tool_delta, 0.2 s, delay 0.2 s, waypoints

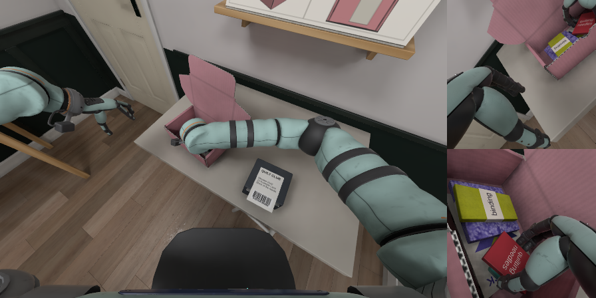R -57 486 318, 0 100 0, 21 0 98, 49, tips 13 6 104, 18 68 106, 3 68 105. L -325 367 311, 0 100 -1, -58 -1 -82, 70, tips 13 3 104, 17 -78 107, 3 -82 105. Base. Head 0 47. Camera 1276, 0 86 51, 100 0 0

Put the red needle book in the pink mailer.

R500500500500500500512t500496500i500508500m500509500 L500500500500500500499t500500500i501496498m500500500 B500500500 E501500
